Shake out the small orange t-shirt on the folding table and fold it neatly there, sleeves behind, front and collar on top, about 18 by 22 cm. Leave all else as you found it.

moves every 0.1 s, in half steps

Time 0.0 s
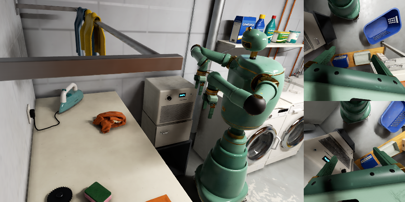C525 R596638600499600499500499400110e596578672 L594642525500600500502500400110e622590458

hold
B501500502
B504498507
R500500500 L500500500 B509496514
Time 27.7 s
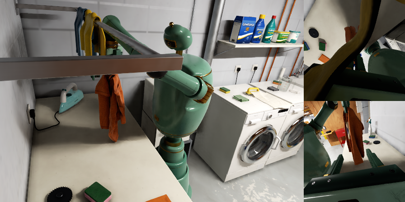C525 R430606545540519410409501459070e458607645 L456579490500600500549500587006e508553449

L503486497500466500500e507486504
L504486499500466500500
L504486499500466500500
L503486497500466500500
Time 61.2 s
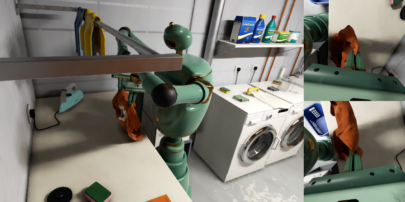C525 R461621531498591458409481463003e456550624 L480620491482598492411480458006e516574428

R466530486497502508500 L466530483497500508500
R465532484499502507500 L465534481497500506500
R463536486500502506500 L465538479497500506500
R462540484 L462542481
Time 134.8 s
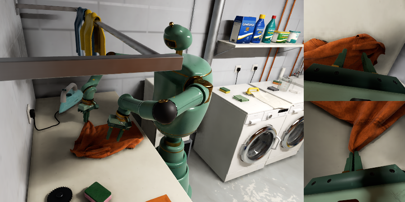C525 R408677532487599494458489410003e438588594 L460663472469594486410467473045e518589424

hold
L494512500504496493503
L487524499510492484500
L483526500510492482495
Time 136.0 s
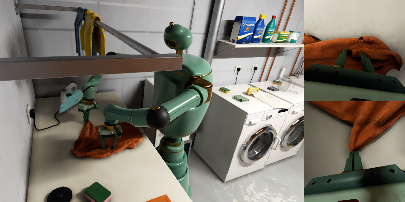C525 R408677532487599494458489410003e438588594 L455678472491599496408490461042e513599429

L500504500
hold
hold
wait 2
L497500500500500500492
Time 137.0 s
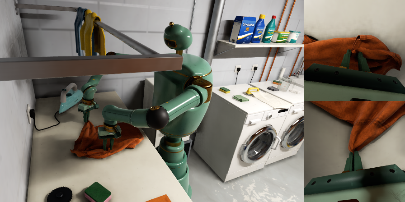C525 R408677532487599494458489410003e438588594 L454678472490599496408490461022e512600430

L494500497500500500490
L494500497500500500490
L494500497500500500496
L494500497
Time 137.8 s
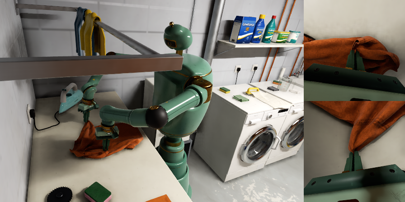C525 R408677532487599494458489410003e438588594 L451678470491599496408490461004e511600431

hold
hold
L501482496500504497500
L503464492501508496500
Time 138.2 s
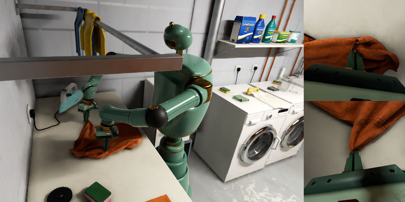C525 R408677532487599494458489410003e438588594 L451677470491600496408491462004e511599431

L504458490501510496500
L504462487500512497500
L506466480499516499500
L504472473497520500500
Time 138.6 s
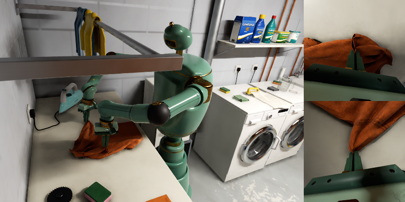C525 R408677532487599494458489410003e438588594 L452669467493600497405492471004e513594428

L504478467499522499500
L506482463499524499500
L507482462497526500500
L509484460497526500500
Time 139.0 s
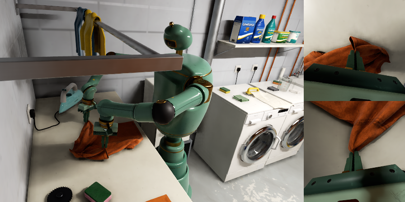C525 R408677532487599494458489410003e438588594 L453665460493600497401493487004e517590425

L506492460499528499500
L503504460499528499500
L500512460499528499500
L500514460497528500500
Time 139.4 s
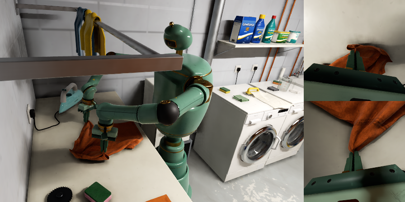C525 R408677532487599494458489410003e438588594 L454665450493600497401494511004e520589422

L500516463497528500500
L500520463497528500500
L500528469497524500500
L499534476497520500500
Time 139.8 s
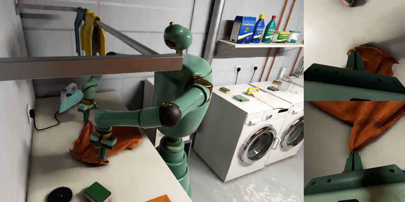C525 R408677532487599494458489410003e438588594 L454670442493600497405494531004e522591421

L497536480499518499500
L496532484499516499500
L499518490499510501500
hold
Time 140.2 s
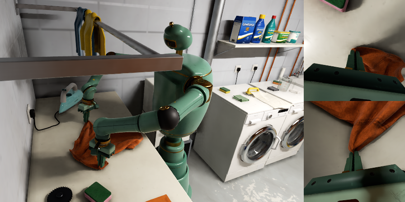C525 R408677532487599494458489410003e438588594 L453677438493600497409495541004e521595422

hold
hold
hold
hold
R501500501500500500514
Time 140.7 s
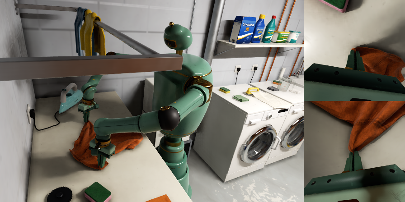C525 R408677532487599494458489410003e438588594 L453677438493600497409495541004e521595422

R501500501500500500520
R503502503
R503502503500500500512
R501502504
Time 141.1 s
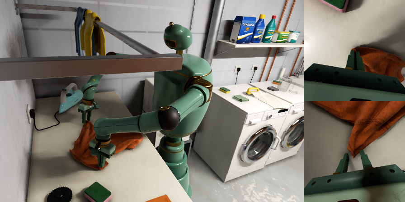C525 R408677532487599494458489410035e438588595 L453676438493600497409495541004e521595422

R501498504
R501480501
R500460500500500500503
R501452499
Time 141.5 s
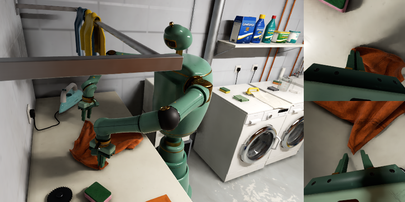C525 R408672533487599494458489410038e438586596 L453676438493600497409495541004e521595422

R501454501
R501454501
R500456500
R500472500
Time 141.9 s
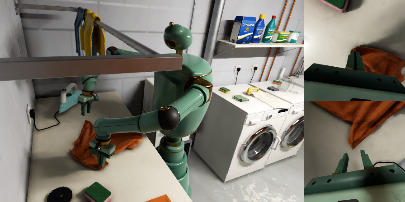C525 R408664533487599494458489410038e439580598 L453677438493600497409495541004e521595422

R500490500500500500505
hold
R500500500500500500497
hold
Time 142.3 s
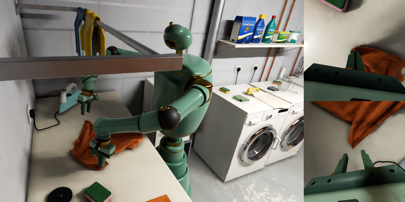C525 R408663533487599494458489410040e439580598 L453677438493600497409495541004e521595422

hold
R514490492497516500510
R526482483496534499520
R530478479494538500500
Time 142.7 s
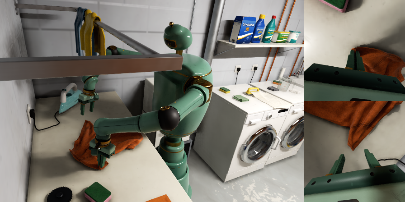C525 R411660530487599494444488418060e439579598 L453676438493600497409495541004e521595422

R531480478494538500510
R530480479493540499500
R530480479493540499510
R531480478493538499500
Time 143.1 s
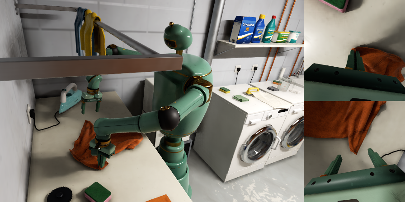C525 R417656526485599494424485436080e440576596 L453677438493600497409495541004e521595422

R531480478493538499510
R533480476494538497500
R533480476496538499510
R533480479494538500500e501486484
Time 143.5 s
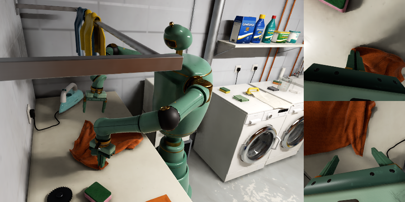C525 R423652521485599494409483462100e440575593 L453677438493600497409495541004e521595422

R531480480493538499510e504486484
R530482482493540499500 Le496494501
R528482480493540499500
R530484479493536499500
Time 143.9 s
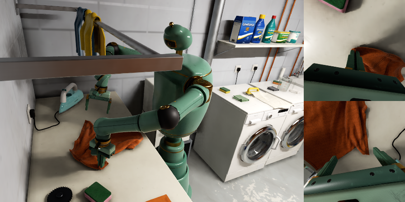C525 R430648516483598493402483495110e441572590 L453676438493600497409495541004e521594422

R528486478494534497500
R526486477494534497500
R524486479493534499500
R524486476493534499500
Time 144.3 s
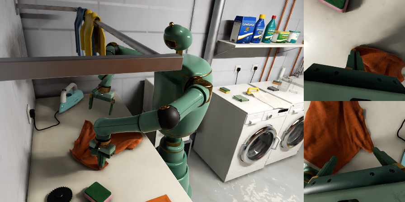C525 R435645512483598493403484518110e441571586 L453677438493600497409495541004e521594422

R526488475494534497500
R526488475494534497500
R524488476493534499500 L500500500
R523488477493534499500
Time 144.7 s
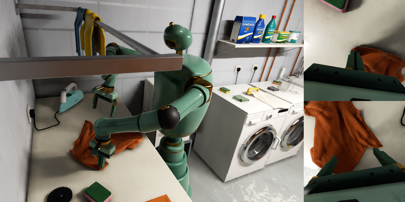C525 R440643507483598493411487543110e442571581 L453677438493600497409495541004e521594422

R524488476493534499500
R526488477493536499500
R526488477493534499500
R524488476494534497500
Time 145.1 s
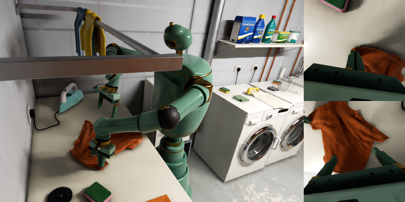C525 R446640501482598493428492568110e443571576 L453677438493600497409495541004e521594422

R523486475493534499500
R523486475493534499500
R523488477494532500500
R514492486497520500500
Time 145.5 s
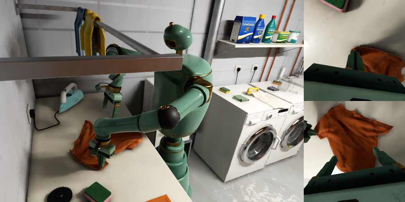C525 R450638496481598493445496583110e445571570 L453677438493600497409495541004e521594422

hold
hold
hold
hold
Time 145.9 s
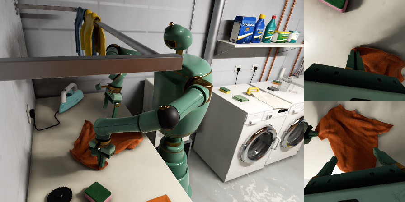C525 R451637496481598493447496585110e446570569 L453677438493600497409495541004e521594422

R526516489501506496492
R550534479500514492483
R560540472501518490500
R560536472503518492492
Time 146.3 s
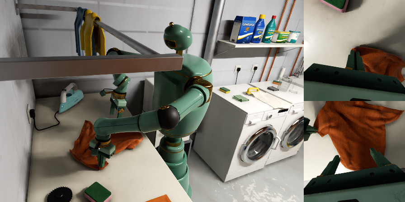C525 R461644491486599496456498590085e447575563 L453677438493600497409495541004e521594422

R560536475503518492500
R557536478500516492492
R555536476500516492500
R555536473501518490491
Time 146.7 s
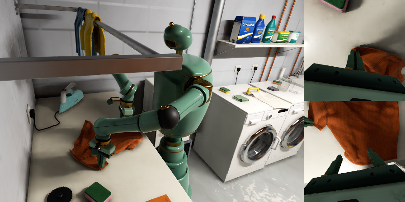C525 R472651486491600498467499594077e451582554 L453677438493600497409495541004e521594422

R557538472501518490500
R557538472501516490492
R560538472500516492500
R555534473500516492500
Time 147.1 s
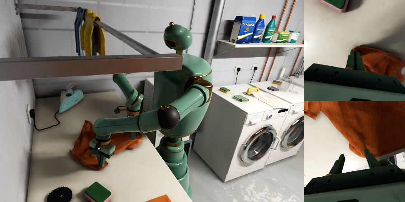C525 R484660480499600501479499598060e457590545 L453677438493600497409495541004e521594422

R534520483500510494500
R513506496
hold
hold
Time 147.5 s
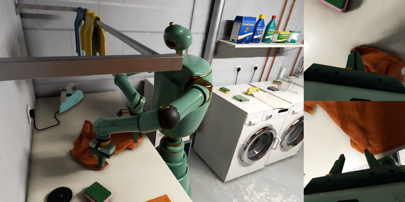C525 R489663478501600501484499599060e459593542 L453677438493600497409495541004e521594422

hold
hold
hold
R500504503501488501497
R501510504503476503494
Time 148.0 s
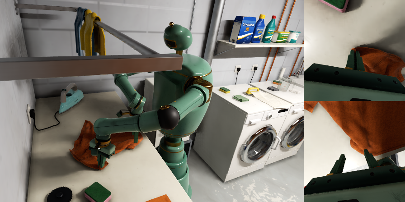C525 R489663478501600501478499597054e459593542 L453677438493600497409495541004e521594422

R501512504503470503500
R501510504504470501496
R501510504504470501500
R501512504503470503497
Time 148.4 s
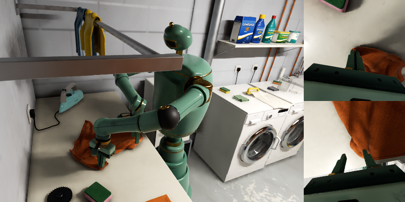C525 R489666479499600504459496591050e461593541 L453677438493600497409495541004e521594422

R503512503503472503500
R504512504503472503497
R503512503503472503500
R503510503503470503497
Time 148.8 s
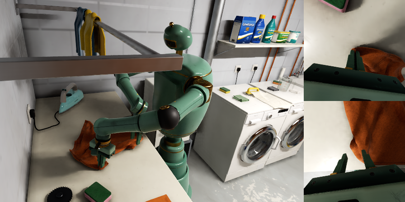C525 R489669480496600506440493580044e462592539 L453677438493600497409495541004e521594422

R501510504504470501500
R501510504504472501497
R501510501503472503500
R501510501503472503500
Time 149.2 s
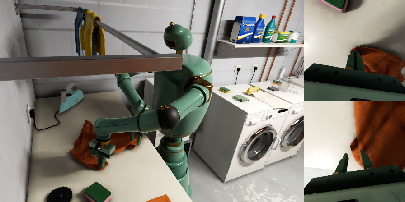C525 R489671480492599507422489562038e464592538 L453677438493600497409495541004e521594422

R503516503501482501500
R503520503
R500522503
R499520501
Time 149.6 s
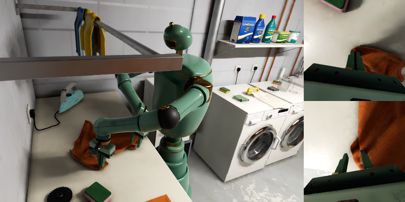C525 R490675480491599507419489558038e464594537 L453677438493600497409495541004e521594422

R500520500
R501520499
R500512500
R501504501
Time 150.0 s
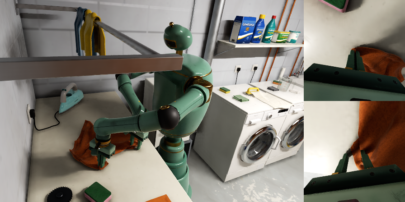C525 R489679480491599507419489558038e465597537 L453677438493600497409495541004e521594422

hold
hold
hold
R499502501500500500493
R497502503500500500487
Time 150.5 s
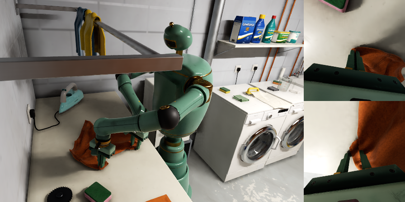C525 R489679480491599507419488558026e465597537 L453677438493600497409495541004e521594422

R497502503
R497504503500500500494
R496504504
R494504506500500500492
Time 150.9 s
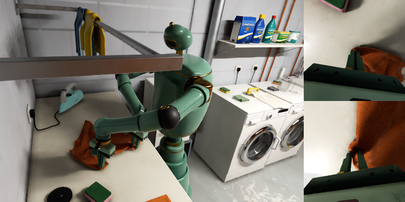C525 R489679481491599507419488558019e465596537 L453677438493600497409495541004e521594422

R494504506
R496504504501500499496
R497504506
R497506506499500499495
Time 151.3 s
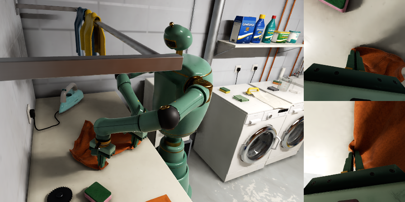C525 R488679481491599507419488558003e464596538 L453677438493600497409495541004e521594422

R494506506
R494506506
hold
hold
hold
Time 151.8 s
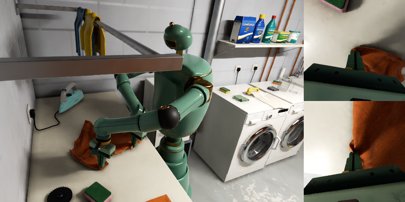C525 R487679482491599507419489558003e463596539 L453677438493600497409495541004e521594422

R499486499496500493500
R500468497492502486500
R501458493489502483500
R503456492489500483500
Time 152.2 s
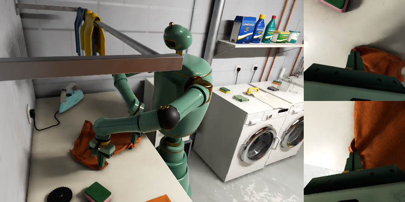C525 R487672481501600500419501559003e459595543 L453677438493600497409495541004e521594422

R504460490487500482500
R506466492486500480500
R506468492485500479500
R506468492485500479500
